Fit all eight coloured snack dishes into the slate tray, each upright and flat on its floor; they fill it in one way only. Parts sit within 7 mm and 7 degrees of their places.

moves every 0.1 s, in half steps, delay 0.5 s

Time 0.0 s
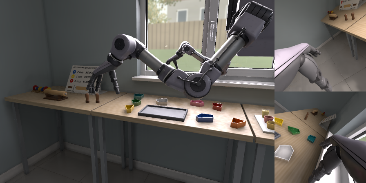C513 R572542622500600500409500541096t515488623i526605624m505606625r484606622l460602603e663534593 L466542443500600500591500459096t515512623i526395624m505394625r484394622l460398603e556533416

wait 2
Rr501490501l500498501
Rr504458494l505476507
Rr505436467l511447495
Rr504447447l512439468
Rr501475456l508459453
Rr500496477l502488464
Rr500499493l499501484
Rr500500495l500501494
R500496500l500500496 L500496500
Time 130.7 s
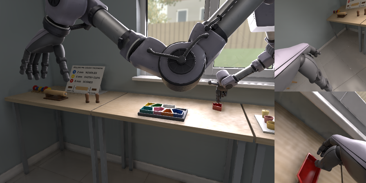C513 R651593566500600500542500591019t515530625i522564625m505564625r489541566l473538559e691501496 L437517384500600500588500453096t515512623i526395624m505394625r484394622l460398603e525508350

hold
hold
Rt500504500i500497500m500497500
Rt500506500i500496500m500495500
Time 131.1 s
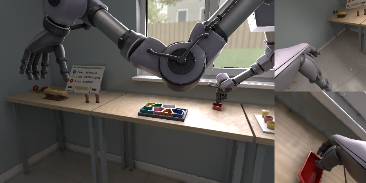C513 R651597566500600500542500591019t515530625i522564625m505564625r489541566l473538559e689504494 L437517384500600500588500453096t515512623i526395624m505394625r484394622l460398603e525508350

Ri500495500
Rt500505500i500495500m500495500
Rt500505500i500495500m500495500
Rt500505500i500495500m500495500
Rt500505500i500495500m500495500
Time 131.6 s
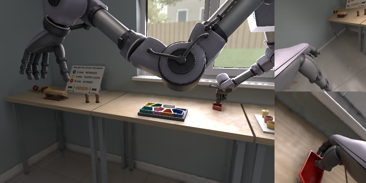C513 R651597566500600500542500591016t515531625i522563625m505562625r489541566l473538559e689504494 L437517384500600500588500453096t515512623i526395624m505394625r484394622l460398603e525508350

Rt500500499m500495500
Rt501511496i500495498m500495498r500500499l500500499
Rt503522490i499490495m500491494r500500497l500500498
Rt504531486i499487494m500489492l500500497
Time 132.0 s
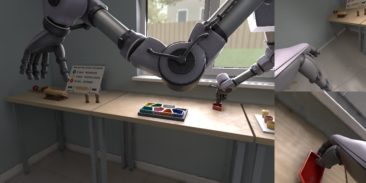C513 R651597566500600500542500591005t515537625i521557625m505557625r489541566l473538559e689504494 L437517384500600500588500453096t515512623i526395624m505394625r484394622l460398603e525508350

Rt504529487r500500497
Rt504527487r500500497l500500498
Ri499486494l500500498
Rr500500497l500500498
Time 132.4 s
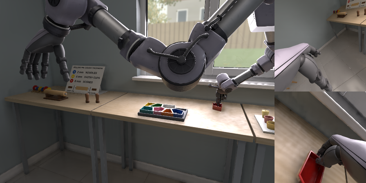C513 R651597566500600500542500591000t515538624i521554625m505553626r489541565l473538559e689504494 L437517384500600500588500453096t515512623i526395624m505394625r484394622l460398603e525508350

hold
Rt504526488m500488493r500501497l500501498
R500496500
R500492500
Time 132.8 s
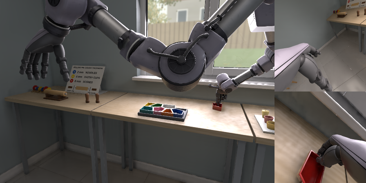C513 R651597566500600500542500591000t515541624i521555625m505554625r489541562l473538556e689504494 L437517384500600500588500453096t515512623i526395624m505394625r484394622l460398603e525508350

R500484500r500501498l500501498
R500476500
R499468498
R497462499
R489464497500498500500
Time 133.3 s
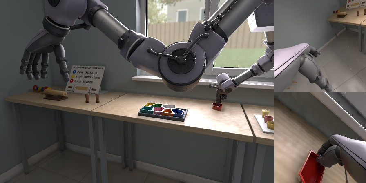C513 R651597566500600500542500591000t515541624i521555625m505553625r488541558l473538553e689504494 L437517384500600500588500453096t515512623i526395624m505394625r484394622l460398603e525508350

R478466496
R463472490498498501500
R447476485
R436482481497498499500
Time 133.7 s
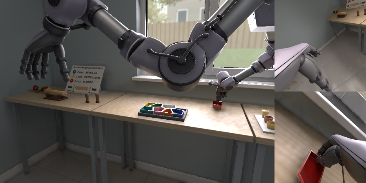C513 R651592566500600500542500591000t515541624i521555625m505553624r488542556l472539551e693498498 L437517384500600500588500453096t515512623i526395624m505394625r484394622l460398603e525508350

R430490482496496502500
R428494483
R427496482498496501500
R423498477498496501500
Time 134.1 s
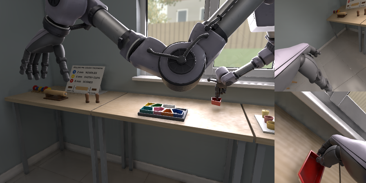C513 R647585565499600500541500591000t515541624i521555625m505553624r488542556l472539551e694495500 L437517384500600500588500453096t515512623i526395624m505394625r484394622l460398603e525508350

R425500478498496501500
R429500481498498501500
R429498481498496501500
R428498479498496501500
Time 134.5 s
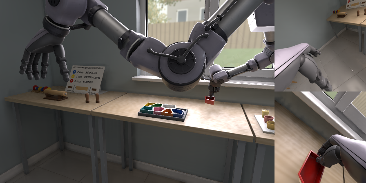C513 R632583561499600499539502592000t515541624i521555625m505553624r488542556l472539551e688505496 L437517384500600500588500453096t515512623i526395624m505394625r484394622l460398603e525508350

R428500479496496502500
R425502481
R425504481498498501500
R426506480498496501500
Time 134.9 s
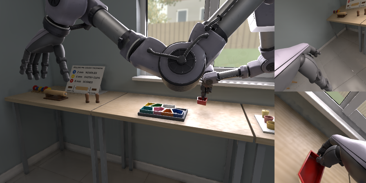C513 R617583556499600497537503593000t515541624i521555625m505553624r488542556l472539551e675517488 L437517384500600500588500453096t515512623i526395624m505394625r484394622l460398603e525508350

R428508479
R436508481498498501500
R447510485498498501500
R458508488499498503500
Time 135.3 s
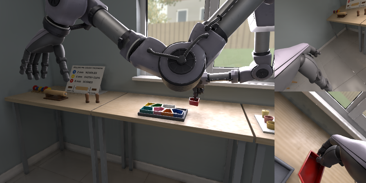C513 R601583552498600496534505594000t515541624i521555625m505553624r488542556l472539551e660526481 L437517384500600500588500453096t515512623i526395624m505394625r484394622l460398603e525508350

R473506492499498503500
R484504495
Ri499485493m500489494r500501500l500501499
hold
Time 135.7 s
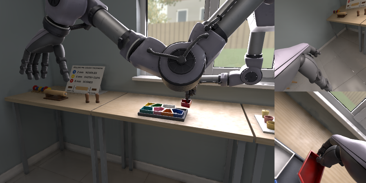C513 R586584548498600494532506594000t515541624i521555625m505553624r488542556l472539551e644530476 L437517384500600500588500453096t515512623i526395624m505394625r484394622l460398603e525508350

R500498500500500500500
hold
hold
R501502502496500502500
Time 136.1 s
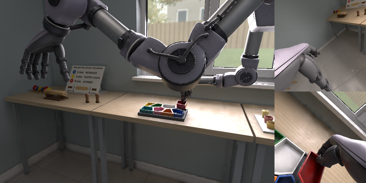C513 R580586546497600494531507595000t515541624i521555625m505553624r488542556l472539551e638531474 L437517384500600500588500453096t515512623i526395624m505394625r484394622l460398603e525508350

R501504502493502504500
R499504503494502505500
R499504503
R500506500498500501500
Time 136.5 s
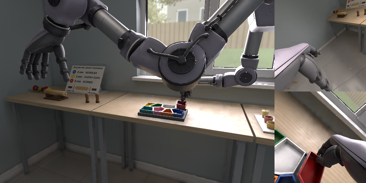C513 R579586545497600494531507595000t515540624i521554625m505553624r488543556l472540550e637531473 L437517384500600500588500453096t515512623i526395624m505394625r484394622l460398603e525508350

R500506500
R500506500
R500508500
R500510500
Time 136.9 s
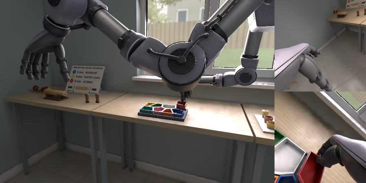C513 R579587546495599491531510594000t515540624i521554625m505553624r488543556l472540550e638531475 L437517384500600500588500453096t515512623i526395624m505394625r484394622l460398603e525508350

R500510500
R500508500
R500508500
R500506500
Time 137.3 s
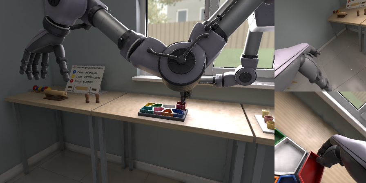C513 R579588546494599490531511594000t515540624i521554625m505553624r488543556l472540550e638530475 L437517384500600500588500453096t515512623i526395624m505394625r484394622l460398603e525508350

hold
R500500500
hold
hold
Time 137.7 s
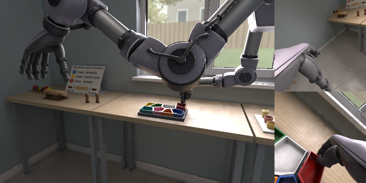C513 R579590546494599490531511594000t515540624i521554625m505553624r488543556l472540550e638530475 L437517384500600500588500453096t515512623i526395624m505394625r484394622l460398603e525508350

hold
R497500499
R493502499499502503500
R493504499
R496504500
R500504500
R500506500
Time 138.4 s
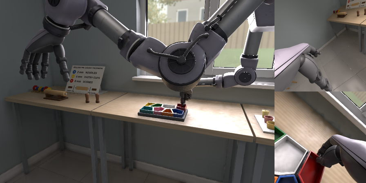C513 R579591546494599490531511594000t515540624i521554625m505553624r488543556l472540550e637531475 L437517384500600500588500453096t515512623i526395624m505394625r484394622l460398603e525508350

R500508500
R499508498
R500508500m500490495
R500508500
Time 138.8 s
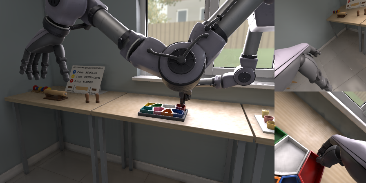C513 R578592545493599490532512594000t515540624i521554625m505553624r488543556l472540550e636531475 L437517384500600500588500453096t515512623i526395624m505394625r484394622l460398603e525508350

R500506500
hold
hold
R501500502
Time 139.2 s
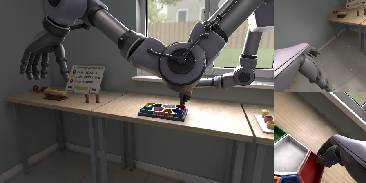C513 R578594545493599490532512594000t515540624i521554625m505553624r488543556l472540550e636531475 L437517384500600500588500453096t515512623i526395624m505394625r484394622l460398603e525508350

hold
hold
hold
R500500500t503518493i499490496m500493497
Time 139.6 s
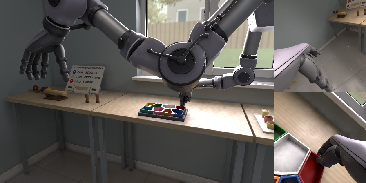C513 R578595545493599490532512594000t515540624i521554625m505553625r488543556l472540550e636531474 L437517384500600500588500453096t515512623i526395624m505394625r484394622l460398603e525508350

Rt501504498i500498499m500498499
R500502500t500499500i500501500m500501500
hold
Ri500501500m500501500
Rt500500499i500501500m500501500
Rt500497500i500504500m500504500
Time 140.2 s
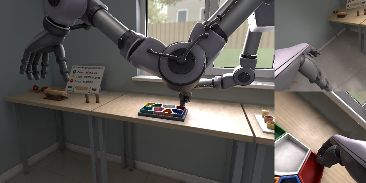C513 R578595545493599490532512594000t515540624i521554625m505553625r488543556l472540550e636531475 L437517384500600500588500453096t515512623i526395624m505394625r484394622l460398603e525508350

Rt500494500i501507500m500507500r500498504l500499503
Rt500494500i501506500r500497506l500499504
Rt500496500i500503500r500497507l500499506
Rt500499500r500499505l500499505
Rr500500504l500499504
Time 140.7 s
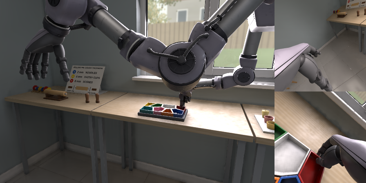C513 R578595545493599490532512594003t515538624i521556625m505555625r488543556l472540550e636531475 L437517384500600500588500453096t515512623i526395624m505394625r484394622l460398603e525508350

Rl500499503
Rr500500502
hold
R500498500
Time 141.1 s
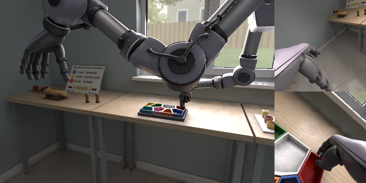C513 R578595545493599490532512594015t515532624i522562625m505562625r489540562l473539555e636531475 L437517384500600500588500453096t515512623i526395624m505394625r484394622l460398603e525508350

R500490500
R500482500
R500472500
R500464500
R500458500
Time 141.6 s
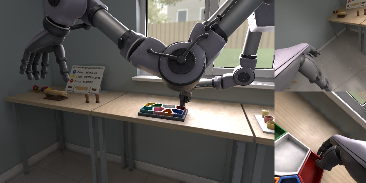C513 R578595545493599490532512594015t515532624i522562625m505562625r489540566l473538559e636531475 L437517384500600500588500453096t515512623i526395624m505394625r484394622l460398603e525508350

R500460500
R500476500
hold
hold
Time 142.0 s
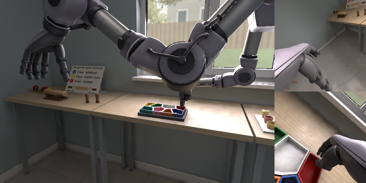C513 R578591545493599490532512594015t515532624i522562625m505562625r489540566l473538559e637531475 L437517384500600500588500453096t515512623i526395624m505394625r484394622l460398603e525508350

R505494502500496500500t500498500i500501500m500501500
R512488505502494499500t500495500i500505500m500505500
R521480509504490498500t500492500i501508500m500508500
R527474513504486498500t500490500i501510500m500510500
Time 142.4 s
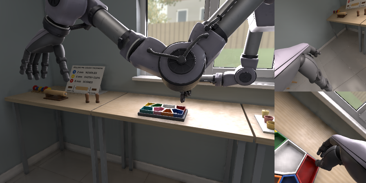C513 R578584545493599490532512594015t515532624i522562625m505562625r489540566l473538559e638530475 L437517384500600500588500453096t515512623i526395624m505394625r484394622l460398603e525508350

R533468516505484497500t500489500i501511500m500511500
R536466517505484497500t500488500i501511500m500511500
R537466515505482497500t500488500i501511500m500511500
R537464515505482497500t500488500i501511500m500511500
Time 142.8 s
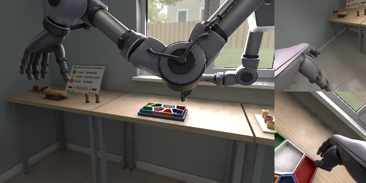C513 R580582546494599491528510595023t515528624i522566625m505566625r489540566l473538559e641530476 L437517384500600500588500453096t515512623i526395624m505394625r484394622l460398603e525508350

R537464515505482497500t500488500i501511500m500511500
R535466515505482497500t500488500i501511500m500512500
R532470515505484497500t500488500i501511500m500512500
R530472514504486500500t501488499i501511500m500512500
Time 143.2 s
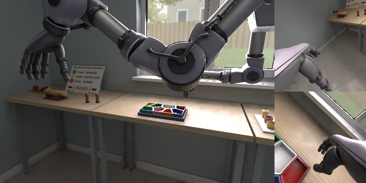C513 R587576550496600494518507598046t515516624i523578625m505578625r489540566l473538559e649529479 L437517384500600500588500453096t515512623i526395624m505394625r484394622l460398603e525508350

R521480509504490498500t501489499i501508501m500511501
R513486507502494499500t501492499i500505500m500509500
R504494503t500495499i500504499m500505500
Ri500504499
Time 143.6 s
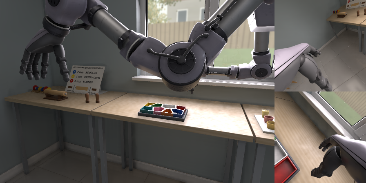C513 R595568553499600498505502600075t514502625i525592625m505592625r489540566l473538559e662524485 L437517384500600500588500453096t515512623i526395624m505394625r484394622l460398603e525508350

hold
hold
hold
hold
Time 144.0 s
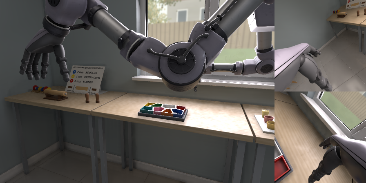C513 R598564555500600500498500600096t515488623i526602625m505606625r489540566l473538559e672518491 L437517384500600500588500453096t515512623i526395624m505394625r484394622l460398603e525508350

hold
hold
hold
hold
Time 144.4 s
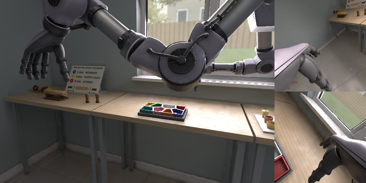C513 R598564555500600500498500600096t515487623i526606624m505606625r489540566l473538559e672518491 L437517384500600500588500453096t515512623i526395624m505394625r484394622l460398603e525508350

hold
hold
hold
hold
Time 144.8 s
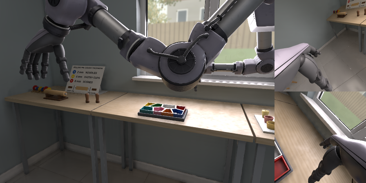C513 R598564555500600500499500600096t515487623i526606624m505606625r489540566l473538559e672518491 L437517384500600500588500453096t515512623i526395624m505394625r484394622l460398603e525508350

hold
hold
hold
hold
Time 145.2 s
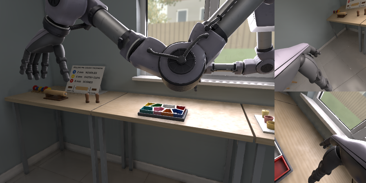C513 R598564555500600500499500600096t515487623i526606624m505606625r489540566l473538559e672518491 L437517384500600500588500453096t515512623i526395624m505394625r484394622l460398603e525508350

done
